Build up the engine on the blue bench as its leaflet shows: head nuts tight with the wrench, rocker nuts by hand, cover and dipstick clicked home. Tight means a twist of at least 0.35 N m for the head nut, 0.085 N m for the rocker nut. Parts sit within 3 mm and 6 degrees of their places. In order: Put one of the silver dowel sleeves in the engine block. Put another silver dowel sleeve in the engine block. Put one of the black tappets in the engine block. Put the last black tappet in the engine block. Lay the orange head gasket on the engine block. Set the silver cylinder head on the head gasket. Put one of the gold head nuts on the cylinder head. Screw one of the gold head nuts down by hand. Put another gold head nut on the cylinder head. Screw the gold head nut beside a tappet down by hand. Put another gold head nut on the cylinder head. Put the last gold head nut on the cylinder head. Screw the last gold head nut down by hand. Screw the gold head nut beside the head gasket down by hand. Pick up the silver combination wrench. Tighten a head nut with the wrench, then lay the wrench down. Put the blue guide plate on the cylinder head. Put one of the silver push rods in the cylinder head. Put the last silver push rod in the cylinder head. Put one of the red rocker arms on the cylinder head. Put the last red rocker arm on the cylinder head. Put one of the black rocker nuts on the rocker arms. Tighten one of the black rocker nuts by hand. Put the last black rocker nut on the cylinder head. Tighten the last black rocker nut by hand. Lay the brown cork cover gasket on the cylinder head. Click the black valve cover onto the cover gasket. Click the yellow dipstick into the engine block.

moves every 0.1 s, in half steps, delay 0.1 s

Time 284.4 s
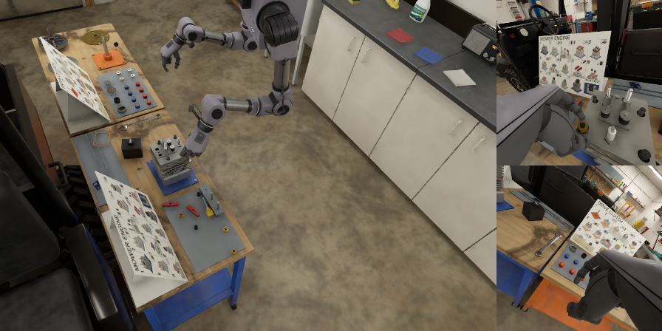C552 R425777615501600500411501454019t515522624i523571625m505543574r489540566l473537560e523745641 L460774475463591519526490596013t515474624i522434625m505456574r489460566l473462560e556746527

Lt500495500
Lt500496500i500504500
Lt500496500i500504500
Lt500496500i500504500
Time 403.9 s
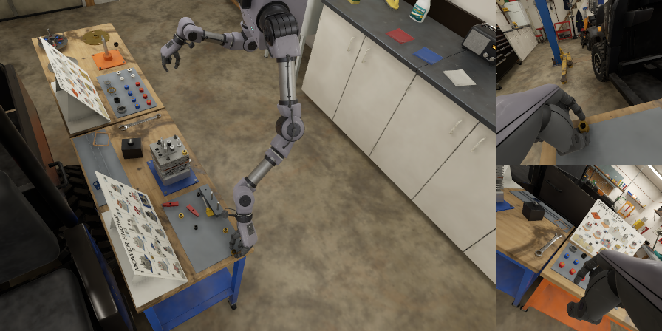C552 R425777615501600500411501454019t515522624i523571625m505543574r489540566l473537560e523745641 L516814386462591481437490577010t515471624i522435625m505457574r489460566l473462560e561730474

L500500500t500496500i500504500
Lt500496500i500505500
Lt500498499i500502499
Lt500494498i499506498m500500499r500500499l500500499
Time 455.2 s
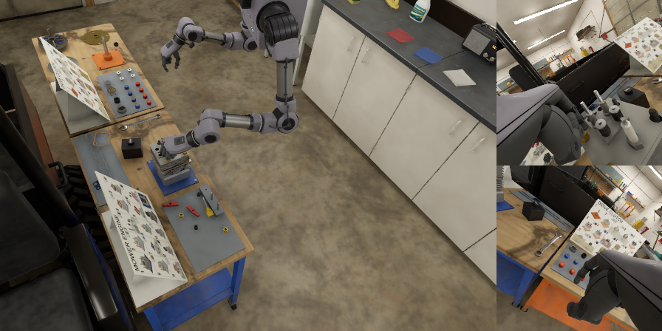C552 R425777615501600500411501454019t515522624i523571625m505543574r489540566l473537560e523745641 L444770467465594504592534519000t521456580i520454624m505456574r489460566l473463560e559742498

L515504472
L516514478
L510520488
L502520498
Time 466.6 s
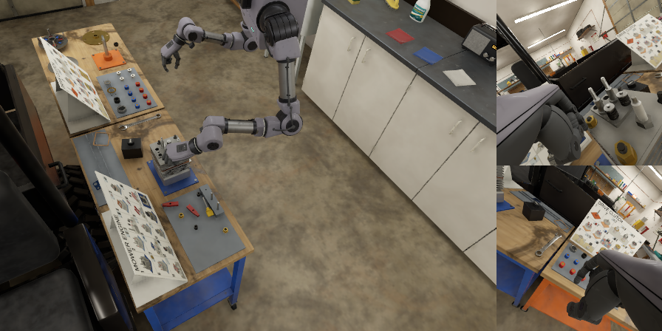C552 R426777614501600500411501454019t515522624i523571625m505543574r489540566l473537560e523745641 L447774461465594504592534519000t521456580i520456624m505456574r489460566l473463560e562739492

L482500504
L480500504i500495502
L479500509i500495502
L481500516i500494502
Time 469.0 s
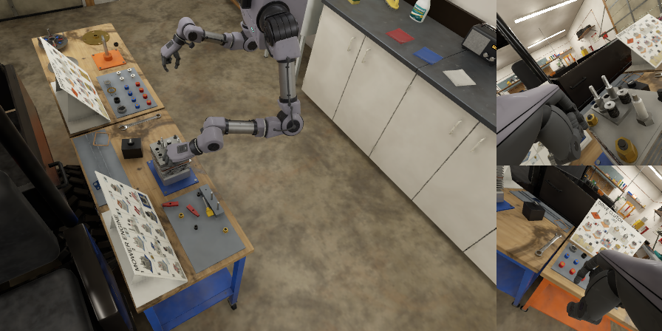C552 R425777615501600500411501454019t515522624i523571625m505543574r489540566l473537560e523745641 L447775461465594504592534519000t521456580i520453624m505456574r489460566l473463560e563738491

hold
L498498502
L495496505
L491498506
L489500504i500496502
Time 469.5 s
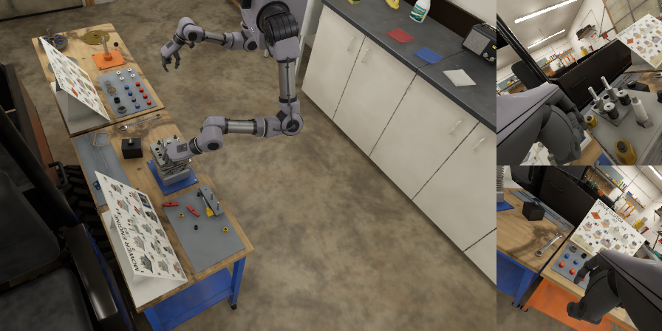C552 R425777614501600500411501454019t515522624i523571625m505543574r489540566l473537560e523745641 L447774461465594504592534519000t521456580i520454624m505456574r489460566l473463560e563739491

L486500503i500496502
L482500504i500496502
L481500506
L479500509
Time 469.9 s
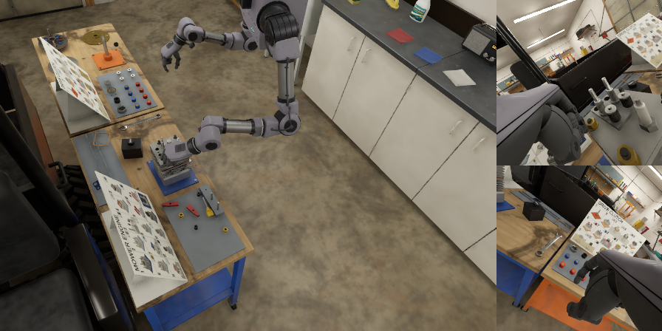C552 R426777614501600500411501454019t515522624i523571625m505543574r489540566l473537560e523745641 L445774461465594503592533519000t521456580i520461621m505456574r489460566l473463560e560740492

L481500514
L480500521i501490504
L485500528502500502500i501490504
L494502528i501492502
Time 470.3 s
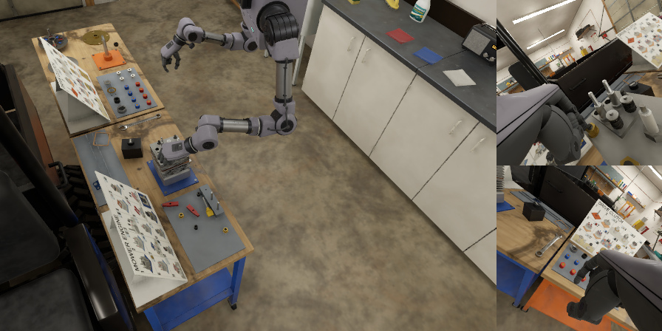C552 R425777614501600500411501454019t515522624i523571625m505543574r489540566l473537560e523745641 L442774462465594504592534519000t521456580i520453624m505456574r489460566l473463560e557741494

L504502520i500497501
L507500513i500501500
L509500512
L510500510i500502499
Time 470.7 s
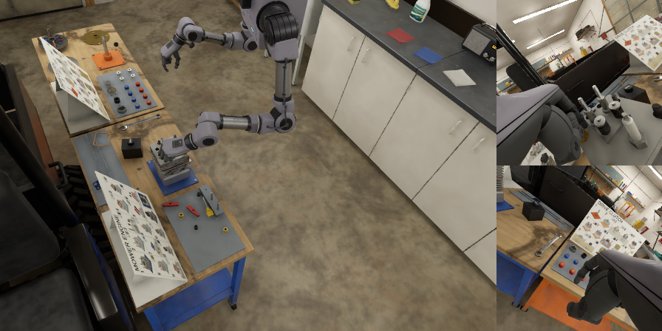C552 R425777615501600500411501454019t515522624i523571625m505543574r489540566l473537560e523745641 L442774467465594504592534519000t521456580i521451625m505456574r489460566l473463560e557742498

L508494507i500501500
L505490503i500501500
L503482497
L504478489
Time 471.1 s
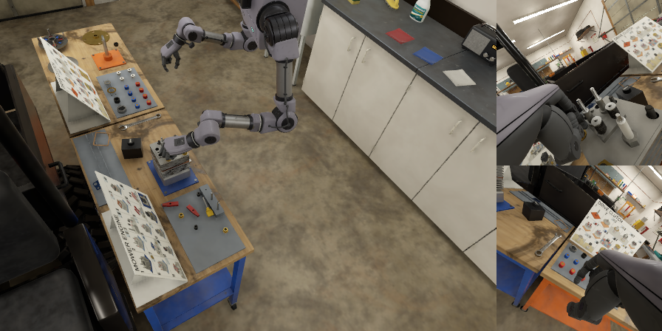C552 R425777615501600500411501454019t515522624i523571625m505543574r489540566l473537560e523745641 L444773468465594504592534519000t521456580i520452625m505456574r489460566l473463560e559742499

L506482478
L510492471
L513504473
L513514477
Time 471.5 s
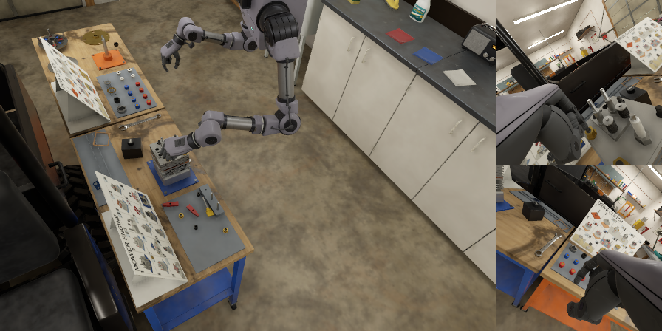C552 R425777615501600500411501454019t515522624i523571625m505543574r489540566l473537560e523745641 L446770463465594504592534519000t521456580i520454624m505456574r489460566l473463560e561740493

L508522488
L502522498
L495516503
L491506504
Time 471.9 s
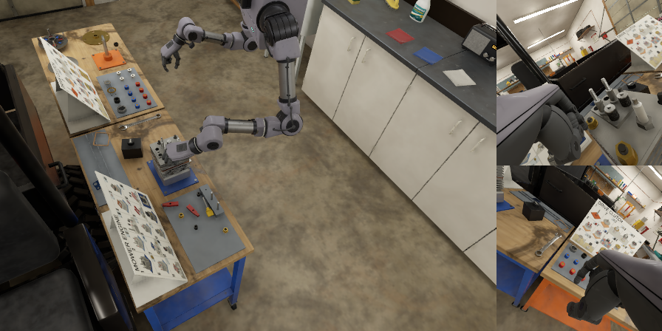C552 R425777615501600500411501454019t515522624i523571625m505543574r489540566l473537560e523745641 L447774461465594504592534519000t521456580i520454624m505456574r489460566l473463560e562739491

L488500503
L484500503
L482500504
L483500508
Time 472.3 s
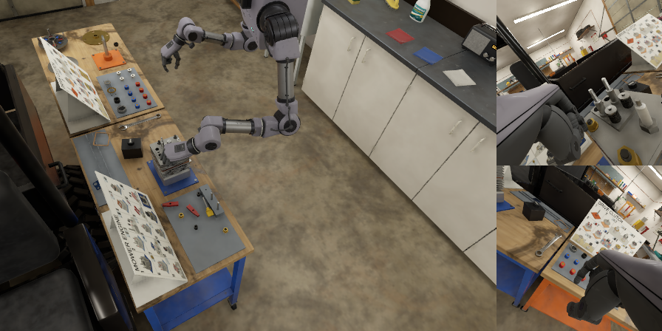C552 R426777614501600500411501454019t515522624i523571625m505543574r489540566l473537560e523745641 L445774461465594504592534519000t521456580i520457623m505456574r489460566l473463560e560740492

L484500514
L487500517i500495502
L490502522i500496501
L498500519
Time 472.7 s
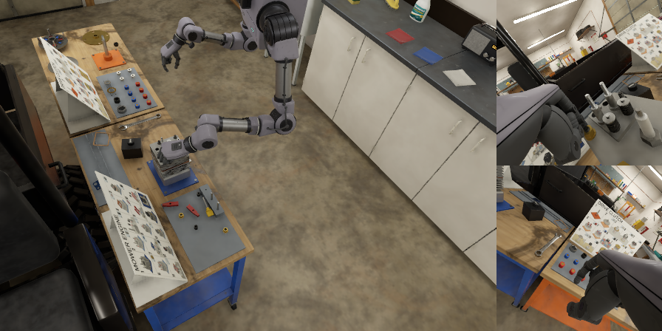C552 R425777615501600500411501454019t515522624i523571625m505543574r489540566l473537560e523745641 L442774463465594504592534519000t521456580i520452625m505456574r489460566l473463560e557741495

L503500516i500499500
L507500513
L511502512i500498501
L513500512
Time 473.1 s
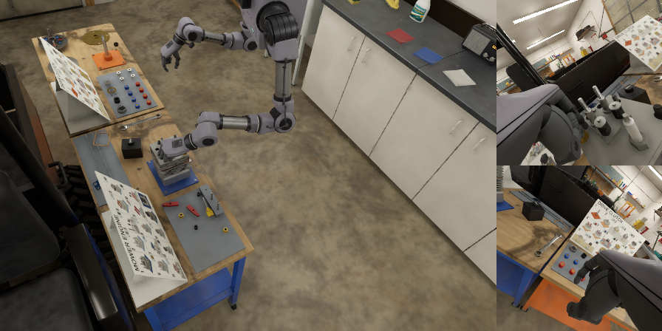C552 R425777615501600500411501454019t515522624i523571625m505543574r489540566l473537560e523745641 L442774467465594504592534519000t521456580i520452625m505456574r489460566l473463560e556742498

L510496508
L505490505i500501500
L503482497
L504478489
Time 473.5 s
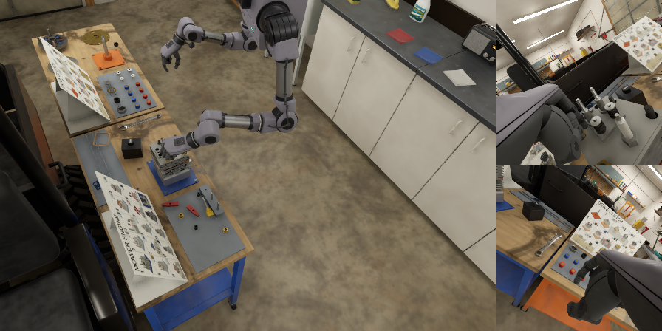C552 R425777615501600500411501454019t515522624i523571625m505543574r489540566l473537560e523745641 L444773468465594504592534519000t521456580i520452625m505456574r489460566l473463560e559742499

L506482478
L508492472
L512504471
L515514476
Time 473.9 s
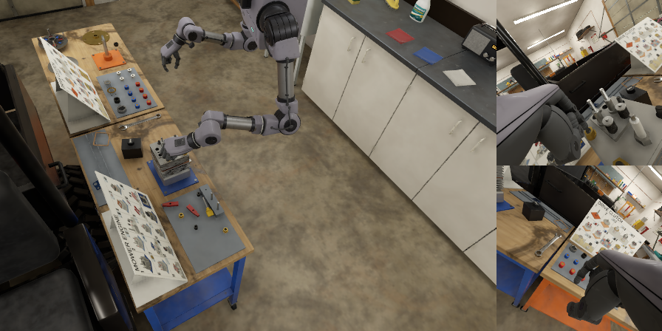C552 R425777615501600500411501454019t515522624i523571625m505543574r489540566l473537560e523745641 L445770464465594504592534519000t521456580i520453625m505456574r489460566l473463560e561740493

L511520485
L507522492
L502516498
hold
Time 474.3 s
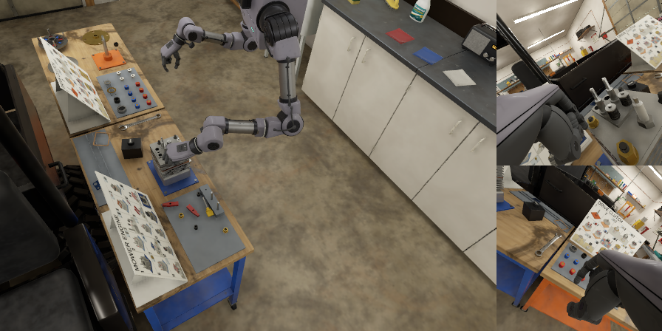C552 R425777615501600500411501454019t515522624i523571625m505543574r489540566l473537560e523745641 L447774461465594504592534519000t521456580i520453625m505456574r489460566l473463560e563738490

L500500500
hold
Rt500501500i500499500 L502498500
R494494501498506500500 L503488497
R487488505494514499500t500509498i499492498m500500499r500500499l500500499 L509474494
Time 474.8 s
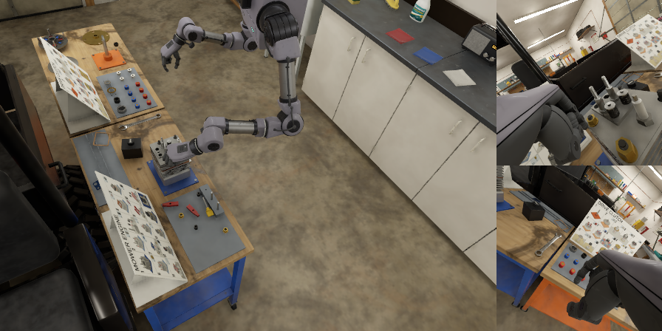C552 R425777615501600500411501454019t515523624i523570625m505543574r489540566l473537560e523745641 L448774461465594504592534519000t521456580i520453625m505456574r489460566l473463560e563738490

R477480507489522498500t500501500i500499500m500501500r500499500 L521462493
R469474509487528499500t500503500i500498500m500501500r500499500 L534454497
R467470509487532499500t501509498i499491498m500500498r500500498l500500498 L543452501
R467472509487532499500t500499500i500501500m500499500r500501500l500500501 L544454503
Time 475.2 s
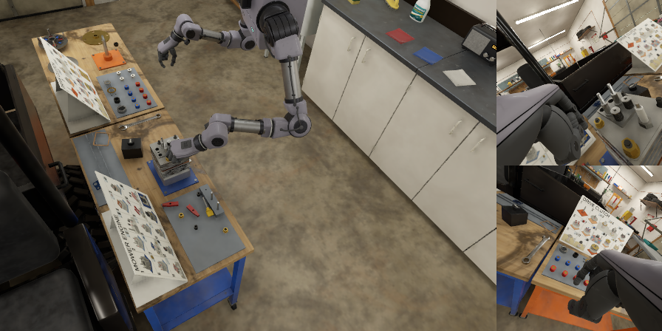C552 R420772616501600492405498469013t515527624i522567625m505544574r489539566l473537559e520745643 L453766460465594504592534519000t521456580i520453625m505456574r489460566l473463560e569734484

R465472509487532499500i500503501l500500501 L536464505
R465472509487532499500 L521478504
R465470509487532499500 L509490502
R468470511487532499500
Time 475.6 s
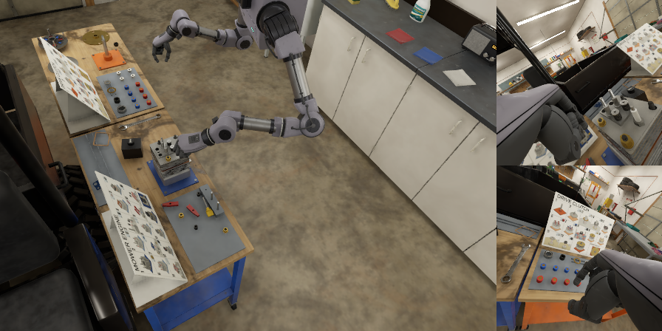C552 R413766617499598483400498493014t515526624i522567626m505543574r489540566l473537560e514745645 L459760461465594504592534519000t521456580i520453625m505456574r489460566l473463560e579724476

R469470509487532499500
R467470509487532499500 L500500500
R467472509487532499500
R467472509489532498500
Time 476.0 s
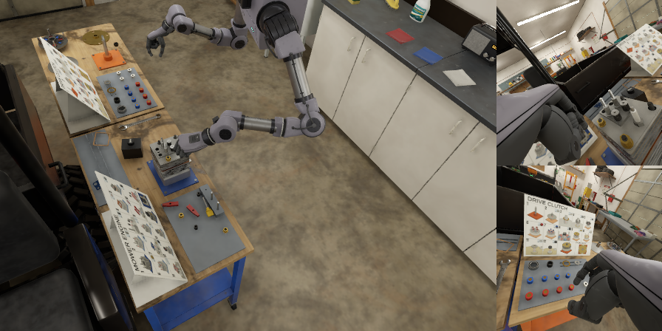C552 R406760619496596474401500515015t515525624i522568626m505543574r489540566l473537560e507745644 L459759461465594504592534519000t521456580i520453625m505456574r489460566l473463560e579723475

R467472509489532498500
R467472509487532499500
R468472511487532499500
R467472509487532497500
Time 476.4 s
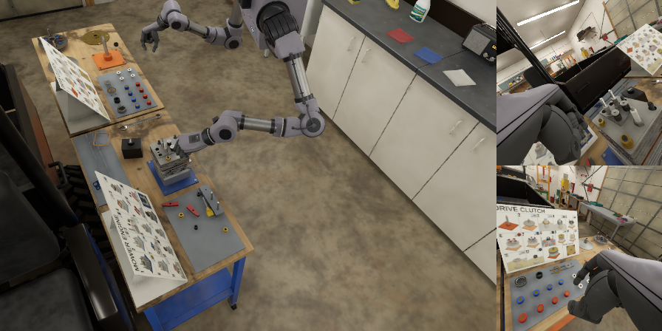C552 R399754621490594467407504538015t515525624i522568626m505543574r489540566l473537560e500745643 L459759461465594504592534519000t521456580i520453625m505456574r489460566l473463560e579723475

R471476506489528498500
R475478505490524500500
R482484504492518500500
R486488503496514499500
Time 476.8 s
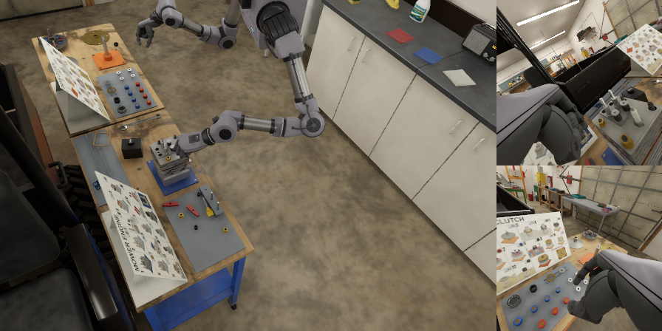C552 R394749622484591462416508554015t515525624i522568626m505543574r489540566l473537560e493744641 L459759461465594504592534519000t521456580i520453625m505456574r489460566l473463560e579723475

R492494502
hold
hold
hold
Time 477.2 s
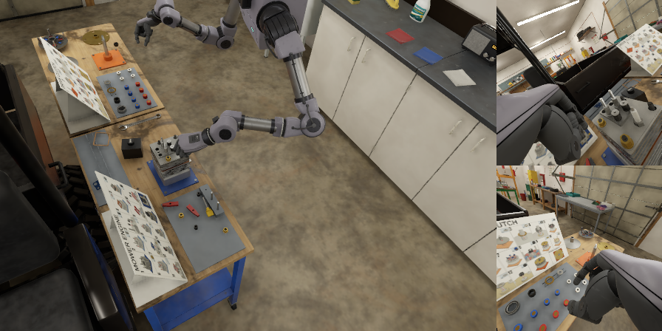C552 R392748622483591461419509558015t515525624i522568626m505543574r489540566l473537560e490744640 L459759461465594504592534519000t521456580i520453625m505456574r489460566l473463560e579723475

hold
B500502501
B500508506
B499517514
B499526522
B498536530
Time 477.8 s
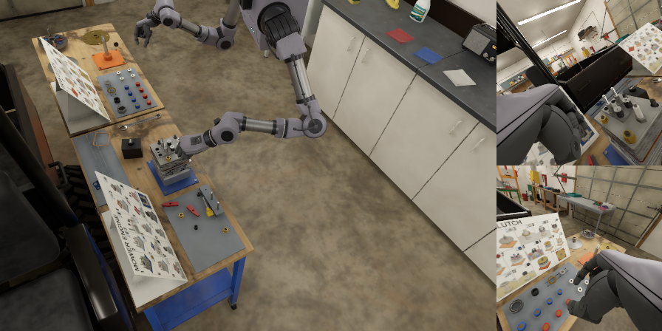C552 R392748617484591461418509556015t515525624i522568626m505543574r489540566l473537560e490744636 L462759457465594503592534521000t521456580i520453625m505456574r489460566l473463560e582723473

B498544536
R502500498 B497552543
B497557548
B496564553
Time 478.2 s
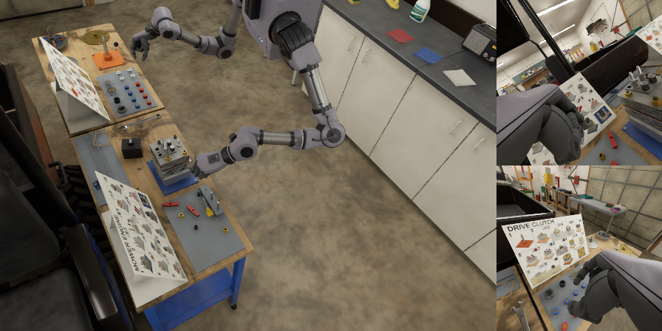C552 R395748587488591460413509548015t515525624i522568626m505543574r489540566l473537560e491744615 L481759434465594500589534529000t521456580i520453625m505456574r489460566l473463560e598723462

B496569557
B495570559
B494572561
B494574562
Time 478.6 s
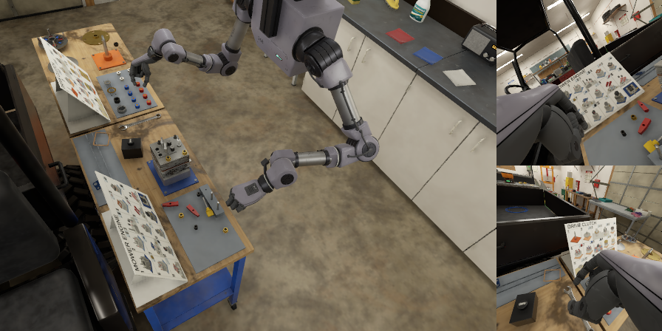C552 R406748539494591459406509533015t515525624i522568626m505543574r489540566l473537560e496744582 L515759401465594494584534543000t521456580i520453625m505456574r489460566l473463560e627723448

B495574561
B495572560
B495569558
B496563553
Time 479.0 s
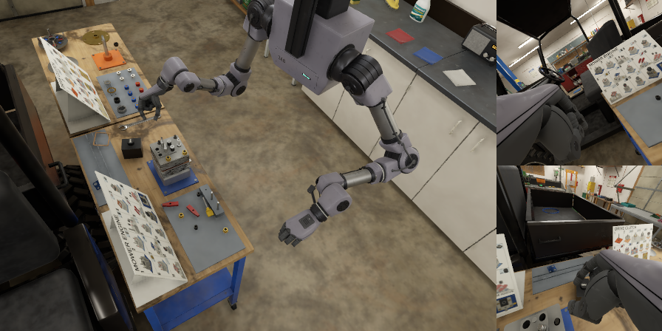C552 R428748488502591458402509516015t515525624i522568626m505543574r489540566l473537560e509744547 L559759372466593488575534557000t521456580i520453625m505456574r489460566l473463560e661723438

B496558549
B497554545
B498546538
B498538531
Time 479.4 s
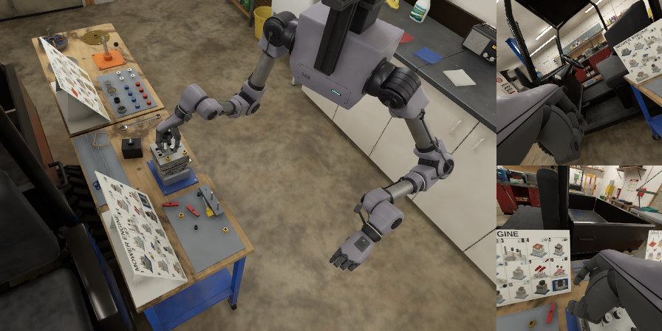C552 R452748450508591459400509502015t515525624i522568626m505543574r489540566l473537560e523744520 L598759355469594484566534568000t521456580i520453625m505456574r489460566l473463560e689723434

B499529525
B499520517
B500511510
hold
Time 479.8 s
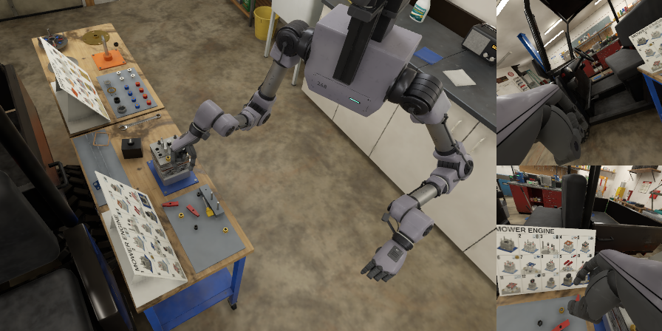C552 R466748432511591460401509494015t515525624i522568626m505543574r489540566l473537560e532744507 L619759348470594481560534572000t521456580i520453625m505456574r489460566l473463560e704723434

hold
hold
hold
hold
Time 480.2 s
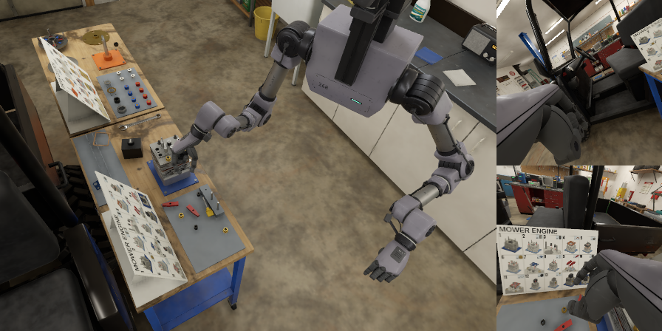C552 R467748431511591460401509494015t515525624i522568626m505543574r489540566l473537560e533744507 L620759348470594481560534573000t521456580i520453625m505456574r489460566l473463560e705723434

R500494500 L500496500
R500482500e500482500 L500482500e500482500
R500466500e500464500 L500466500e500464500
R500456500e500454500 L500456500e500454500
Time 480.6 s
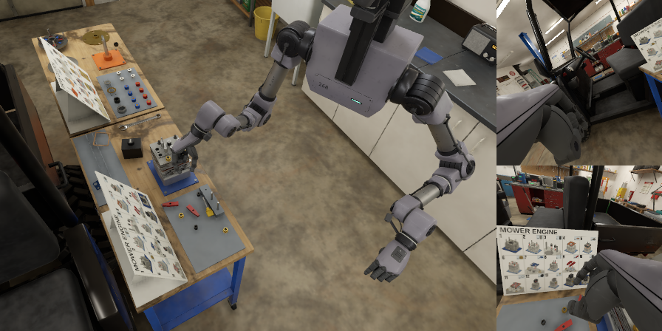C552 R467747431511591459401509494015t515525624i522568626m505543574r489540566l473537560e532743506 L621758348470594481560534573000t521456580i520453625m505456574r489460566l473463560e705721434

R500458500e500456500 L500458500e500456500
R500466500e502462500 L500466500e498464502
R500486500 L500484500
hold
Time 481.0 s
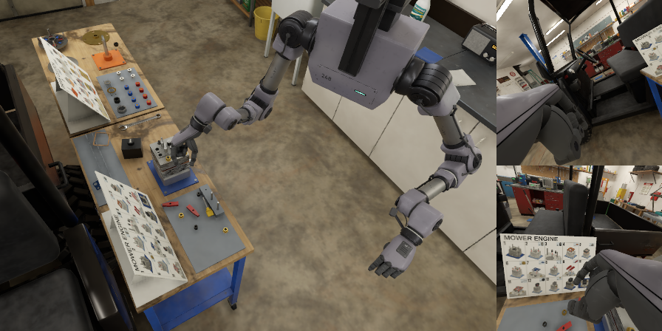C552 R467738431511591459401509494015t515525624i522568626m505543574r489540566l473537560e533734506 L621749348470594481560534573000t521456580i520453625m505456574r489460566l473463560e705713434

L500500500
hold
hold
R498518498
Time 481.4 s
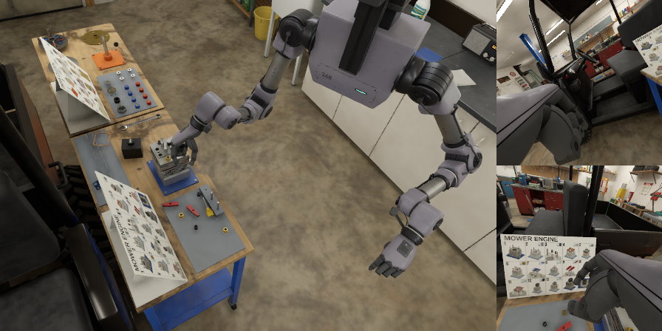C552 R467738431511591460401509494015t515525624i522568626m505543574r489540566l473537560e533734507 L621749348470594481560534573000t521456580i520453625m505456574r489460566l473463560e705712434

R495538495
R492564493
R490580492
R490592492500502500500
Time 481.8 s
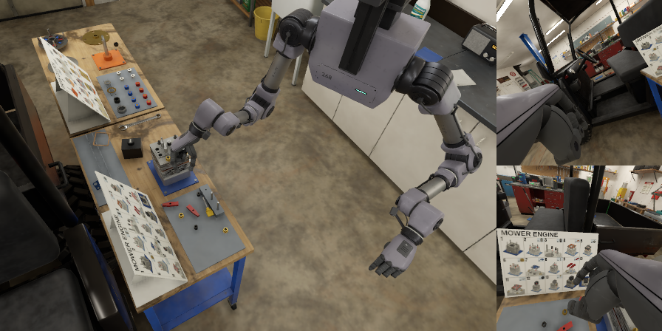C552 R466747430511591460401510494015t515525624i522568626m505543574r489540566l473537560e534734508 L621749348470594481560534573000t521456580i520453625m505456574r489460566l473463560e705712434

R490592490
R490592490
R490592490
R490592492
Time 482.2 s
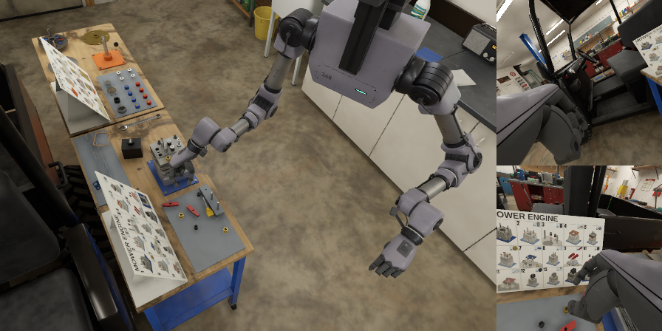C552 R464766428511591460401510494015t515525624i522568626m505543574r489540566l473537560e538735509 L621749348470594481560534573000t521456580i520453625m505456574r489460566l473463560e705712434

R492590490
R492592490
R489592488
R489592488500502502500
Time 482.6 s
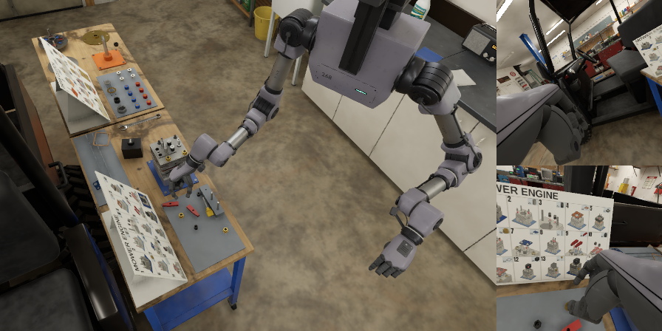C552 R462785426511591460401510494015t515525624i522568626m505543574r489540566l473537560e539735506 L621749348470594481560534573000t521456580i520453625m505456574r489460566l473463560e705712434

R490588492
R493582495
R496572499
R500554498
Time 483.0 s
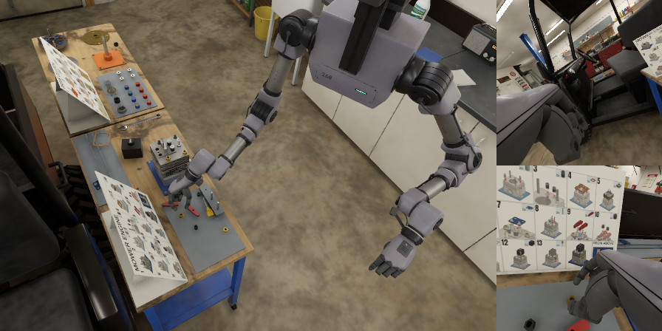C552 R460803425511591460401509495015t515525624i522568626m505543574r489540566l473537560e537734500 L621749348470594481560534573000t521456580i520453625m505456574r489460566l473463560e705712434

R500538498
R500520500
hold
hold
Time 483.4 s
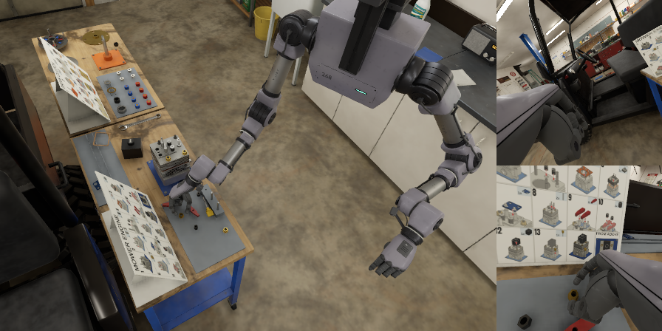C552 R460810424510591460401509495015t515525624i522568626m505543574r489540566l473537560e535733496 L621749348470594481560534573000t521456580i520453625m505456574r489460566l473463560e705712434

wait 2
R500504500i500499500
R500510500t500505499i499494498r500500499l500500499
R500516498t500501500i500499500r500499500l500501500
R500518498t500502500i500498500l500500499
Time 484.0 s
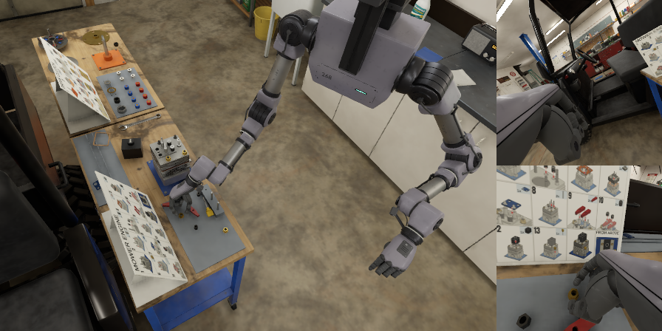C552 R460811424510591460401509495011t515527624i522564625m505543574r489540565l473538559e535733496 L621749348470594481560534573000t521456580i520453625m505456574r489460566l473463560e705712434

R500516498t501508498i500492498m500501498r500500499l500500499
R500512500t500499501i500500501m500501500r500500501l500499500
Rt500501500i500499500r500501500l500500501
Rt499496501i500506501r500500501
